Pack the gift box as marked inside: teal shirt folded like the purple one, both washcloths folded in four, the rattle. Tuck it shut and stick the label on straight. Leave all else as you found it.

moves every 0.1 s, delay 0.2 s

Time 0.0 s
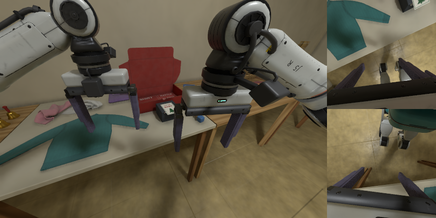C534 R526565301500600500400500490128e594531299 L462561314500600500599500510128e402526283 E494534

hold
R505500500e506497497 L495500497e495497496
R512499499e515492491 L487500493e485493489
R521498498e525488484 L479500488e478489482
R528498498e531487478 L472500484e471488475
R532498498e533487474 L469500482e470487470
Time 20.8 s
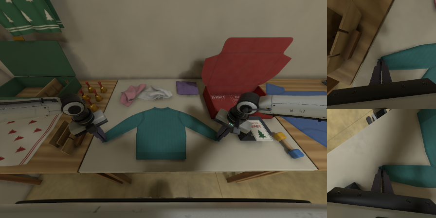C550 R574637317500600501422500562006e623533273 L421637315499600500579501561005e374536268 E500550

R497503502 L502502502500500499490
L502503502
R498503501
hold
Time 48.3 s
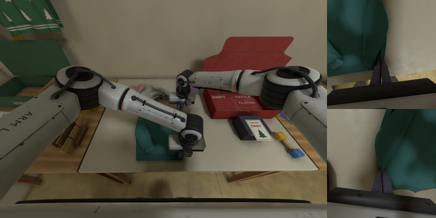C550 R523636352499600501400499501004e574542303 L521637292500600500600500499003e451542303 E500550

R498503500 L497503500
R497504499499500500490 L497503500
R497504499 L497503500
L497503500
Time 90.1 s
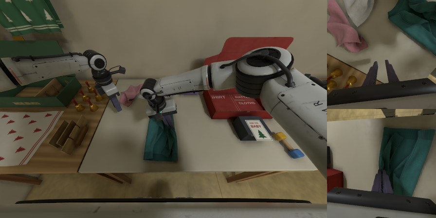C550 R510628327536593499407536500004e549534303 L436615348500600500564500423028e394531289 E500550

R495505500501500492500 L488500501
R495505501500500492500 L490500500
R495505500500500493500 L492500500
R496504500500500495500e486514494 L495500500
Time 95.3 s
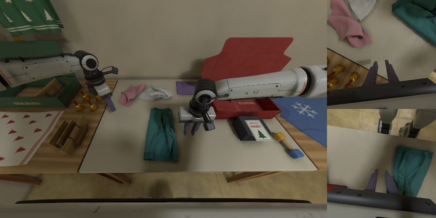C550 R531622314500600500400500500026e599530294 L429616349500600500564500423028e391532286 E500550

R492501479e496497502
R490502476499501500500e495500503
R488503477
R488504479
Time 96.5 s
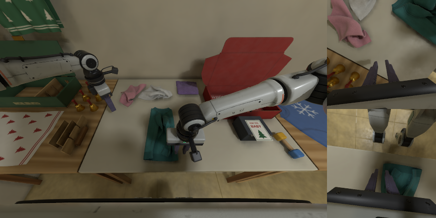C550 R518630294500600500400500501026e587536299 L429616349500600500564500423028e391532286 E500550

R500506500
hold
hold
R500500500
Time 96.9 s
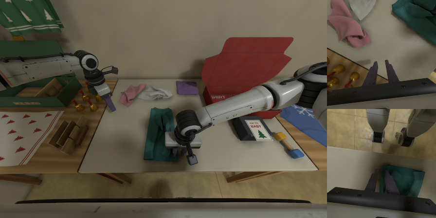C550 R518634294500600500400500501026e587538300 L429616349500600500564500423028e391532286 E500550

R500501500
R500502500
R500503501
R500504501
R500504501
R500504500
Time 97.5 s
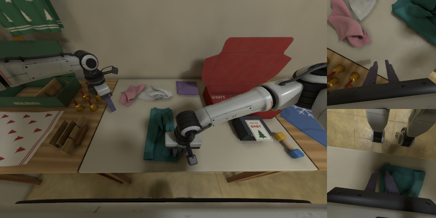C550 R517635294500600500400500501026e587539300 L429616349500600500564500423028e391532286 E500550

R500505500
R501505500
R500500500
hold
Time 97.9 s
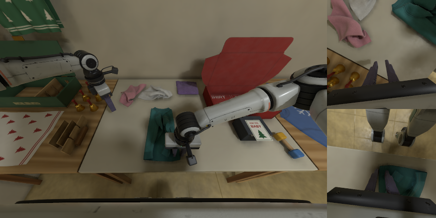C550 R517637294500600500400500501025e586540300 L429616349500600500564500423028e391532286 E500550

hold
hold
hold
hold
R500501500500500500503
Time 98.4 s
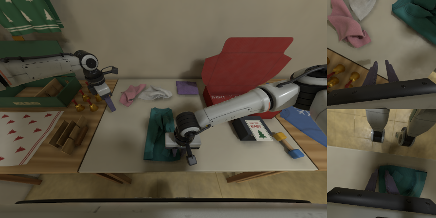C550 R517637294500600500400500501025e586540300 L429616349500600500564500423028e391532286 E500550

R500501500500500500503
R500501500501500499496
R499500500
R499500500500500500491
R499501500
R499501500
R499500500
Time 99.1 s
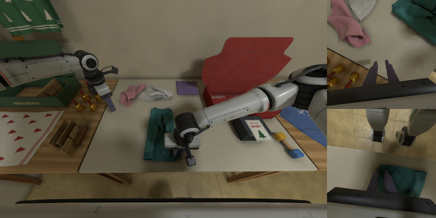C550 R517637294500600500400500501020e586540300 L429616349500600500564500423028e391532286 E500550

hold
hold
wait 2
R500500500500499498500
R499500500500499496497
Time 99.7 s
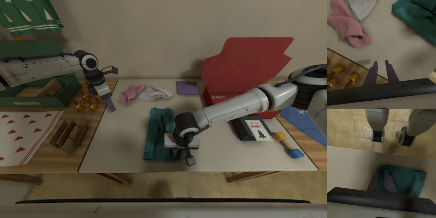C550 R517637294500600500400500501019e585540300 L429616349500600500564500423028e391532286 E500550

R499500500500500494500
R499499500500500492500
R500499500500500491496
R500499500500500491508
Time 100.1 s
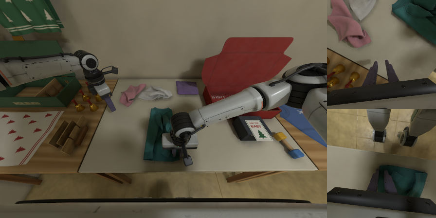C550 R517637294507600500400507500019e579539302 L429616349500600500564500423028e391532286 E500550

R499499500500500491500
R499500500500500492507
R499500500500500492500
R500500500500500491508
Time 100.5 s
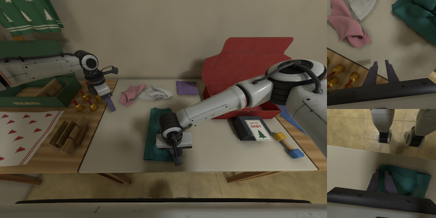C550 R516636294520598500402520500019e569539304 L429616349500600500564500423028e391532286 E500550

R500500500500500491500
R500500500500500492500
R500501500500500492500
R500501500500500491497
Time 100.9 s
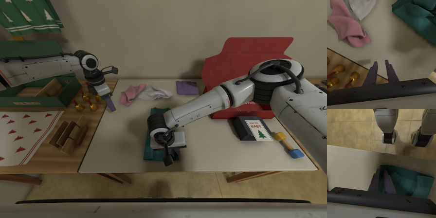C550 R516635294533594500406533500015e560539304 L429616349500600500564500423028e391532286 E500550

R500501500500500491500
R499500500500500491500
R499500500500500492500
R500500500500500492500
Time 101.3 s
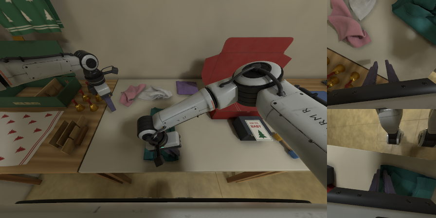C550 R516635294545589500411545500012e550541303 L429616349500600500564500423028e391532287 E500550

R500500500500500492500
R499500500500500492497
R499501500500500492500
R499501500500500493500
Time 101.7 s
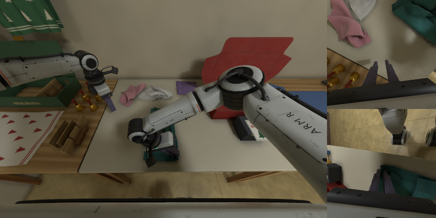C550 R515635294556583500417556501012e542543302 L429616349500600500564500423028e391532286 E500550

R499501499500499495500
R499501499500499497500
R500500500500500498503
hold
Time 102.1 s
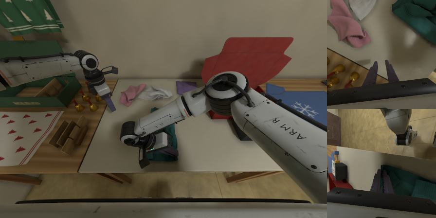C550 R515635294563577500423563500008e537545300 L429616349500600500564500423028e391532286 E500550

hold
hold
hold
hold
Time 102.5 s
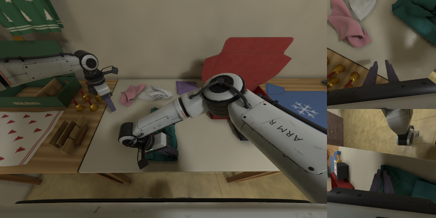C550 R515634294565576500424565500010e536545300 L429616349500600500564500423028e391532286 E500550

R499501500500500501497
hold
hold
hold
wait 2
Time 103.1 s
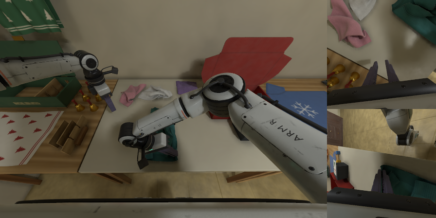C550 R515635294564577500423564500005e536545300 L429616349500600500564500423028e391532286 E500550

R500500500500500500495
R500501500
R499502500
R498502501
hold
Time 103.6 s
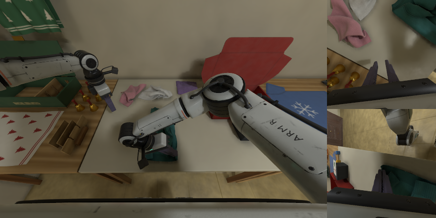C550 R514635294564577500423564500002e536546300 L429616349500600500564500423028e391532286 E500550

hold
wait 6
R499499499500500499500
R499497499
R498495499499501499500
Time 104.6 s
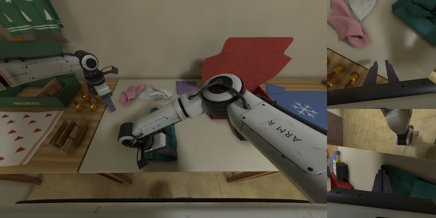C550 R514635294565576500424565500002e535546299 L429616349500600500564500423028e391532286 E500550

R497493499499501498500
R496495499500500497500
R495498500e494506497
R498499500500500499500
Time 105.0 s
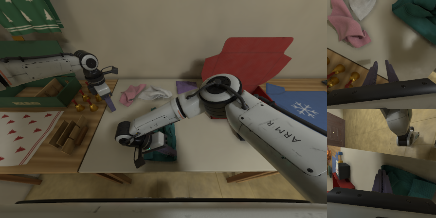C550 R513633294567575499425567500002e533546299 L429616349500600500564500423028e391532286 E500550

hold
R500500500
hold
hold
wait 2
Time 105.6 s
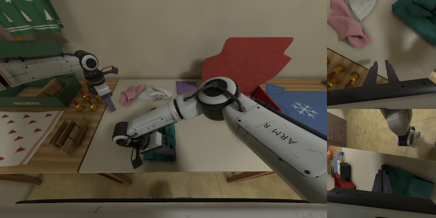C550 R512632294567574499426567500002e533547298 L429616349500600500564500423028e391532286 E500550

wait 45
R499499500500500501500
R498499501500500504500
R497499501500500506500
R497499501500500507500
R496500501500500508500
R495501501500500508500
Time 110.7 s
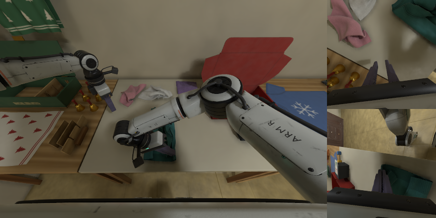C550 R511632294562578500422562500002e536545300 L429616349500600500564500423028e391532286 E500550

R495502501500500508500
R494502500500500508500
R494502500500501507500
R495501500500500506500
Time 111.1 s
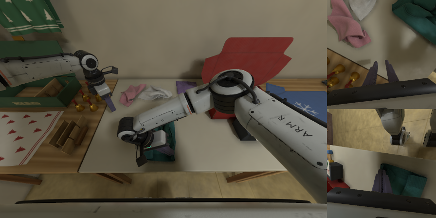C550 R509632294552585500415552500002e542543302 L429616349500600500564500423028e391532286 E500550

R496501500500500505500
R497501500500500504500
hold
hold
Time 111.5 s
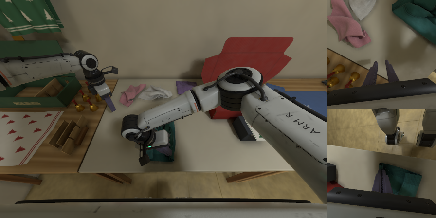C550 R507633294545589500411545501002e545543302 L429616349500600500564500423028e391532286 E500550

hold
R500500500500500500514
R500500500500500500511
hold
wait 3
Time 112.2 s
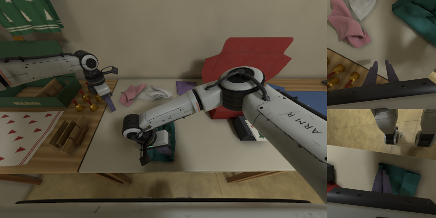C550 R507633294544590500410544500008e545543302 L429616349500600500564500423028e391532286 E500550

hold
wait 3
R499500500500500503500
R498500500500500505504
R498501500500500508500
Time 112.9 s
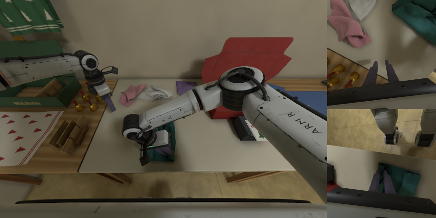C550 R507633294543590500410543500013e546543303 L429616349500600500564500423028e391532286 E500550

R497501500500500509500
R495501499500500510500
R493500499500500510500
R491500499500500510500
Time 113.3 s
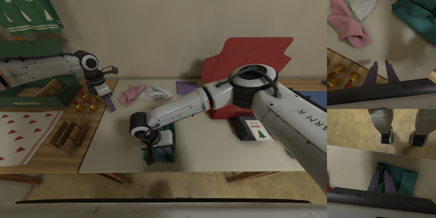C550 R505633294531595500405531500017e554542304 L429616349500600500564500423028e391532286 E500550

R489499500500500510500
R490499500500500509500
R493498501500500508503
R496496501500500506500
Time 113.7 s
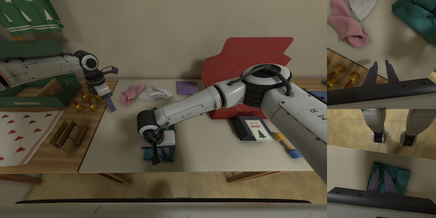C550 R501633294516599500401516500017e560542304 L429616349500600500564500423028e391532286 E500550

R497494500500500505504
R498492500500500504500
R499491501500500503500
R499490502500500503500
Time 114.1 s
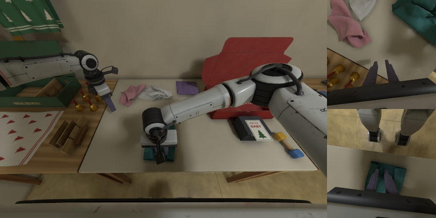C550 R499630294508600500400508500021e565541304 L429616349500600500564500423028e391532286 E500550

R499490502500500503500
R500491501500500502500
R500494501500500502504
R500497501
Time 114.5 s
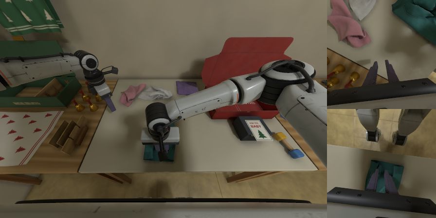C550 R499626295504600501400504500021e568539304 L429616349500600500564500423028e391532286 E500550

hold
hold
R500500500500500500497
hold
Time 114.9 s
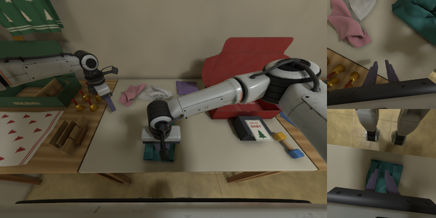C550 R499625295503600501400503500025e569538304 L429616349500600500564500423028e391532286 E500550

hold
R505497504499504500509 L503500501500502500500
R510493509499508500515 L506500502500504499504
R516490515499511501500 L509500504501506499500
R519489518498513501505 L511500504501507499500
R520489520498515501500 L512500504501508499500
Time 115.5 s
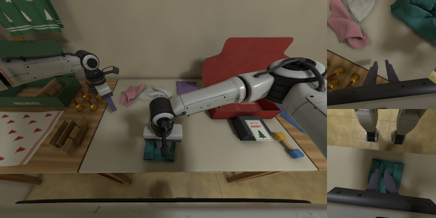C550 R502623298502600499400502508026e574537303 L431616349501600500561500420028e392532287 E500550

R520490520498515501488 L512500505501509499500
R518491520499515501500 L511500505501508498500
R517492520499515501503 L511500505500508498500
R515493520498515501500 L511500505501508499500
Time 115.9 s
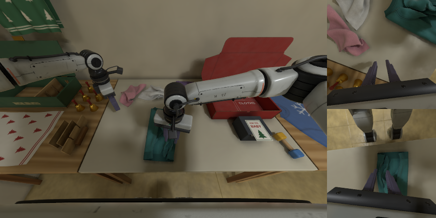C550 R511619306500600496405501530027e585535300 L436616352502600502550500413032e394533289 E500550

R514494521498515501500 L511500504501508499500
R513495521499515501500 L511500503501508499500
R513496520499515501500 L510500504501508498500
R512498520499514502500 L510500504501508498500
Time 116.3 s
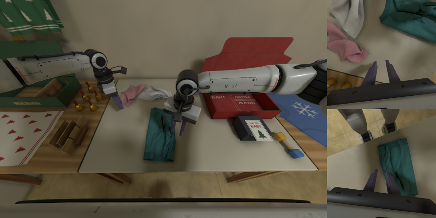C550 R517616315497600494414501551030e591535298 L441616353505600502539500408032e397534291 E500550

R510500521499514502505 L511500503500507499500
R508500521499515501500 L511500503500506499500
R506500521499515502503 L510500503501506499504
R505500521499515502500 L509501503501505499500
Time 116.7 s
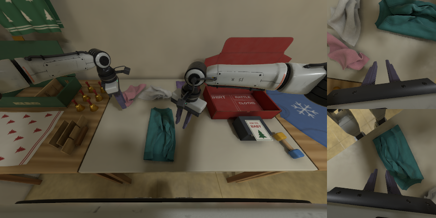C550 R522615325493600493428500569030e593535297 L446616355507600502528500404032e400535293 E500550

R506501521499515502500 L510501503500505498500
R506502521500515502500 L509501504500505498500
R506502521500515502500e500498500 L509501503500505499505e506499504
R506501521500515501500e498498501 L509502503500506499500e507498504
